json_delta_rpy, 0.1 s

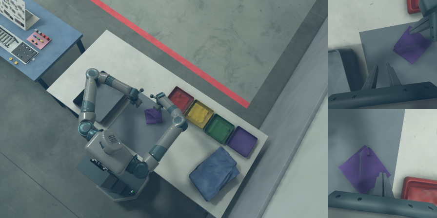R 628 2 824, -7 0 -100, 100 -3 -7, 2. L 510 171 917, 0 0 -100, -3 -100 0, 30. Base. Camera -34 -400 2976, 30 16 -94, 58 -81 5

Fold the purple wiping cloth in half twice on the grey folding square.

{"right": {"position": {"x": 2.5, "y": 0.3, "z": 0.1}, "rotation": {"roll": 0.1, "pitch": 1.9, "yaw": 0.0}}}
